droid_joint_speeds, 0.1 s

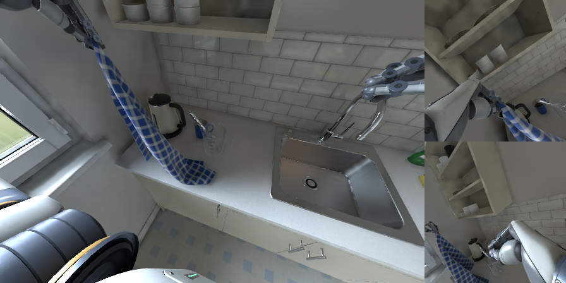R joints 73 80 -39 114 131 -48 36, 397 -141 1430, -4 89 -45, 95 18 26, 0, tips 13 40 124, 21 49 125, 4 50 126, -12 51 121, -27 53 109. L joints 145 88 -91 91 93 -85 6, 398 430 1438, 38 -8 -92, -93 0 -38, 0, tips 15 -47 124, 28 -50 126, 3 -49 126, -13 -47 122, -28 -49 109. Torso joints 742. Head 20 48. Camera 114 27 1532, 63 23 -74, 34 -94 0

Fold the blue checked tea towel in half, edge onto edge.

[0.00, 0.00, 0.00, 0.00, 0.00, 0.00, 0.00, 1.00, 0.000, 0.000, 0.000, 0.000, 0.000, 0.000, 0.000, 0.000, 0.000, 0.000, 0.000, 0.000, 0.000, 0.000, 0.000, 0.00, 0.00, 0.00, 0.00, 0.00, 0.00, 0.00, 1.00, 0.000, 0.000, 0.000, 0.000, 0.000, 0.000, 0.000, 0.000, 0.000, 0.000, 0.000, 0.000, 0.000, 0.000, 0.000, 0.000, 0.00, 0.00]
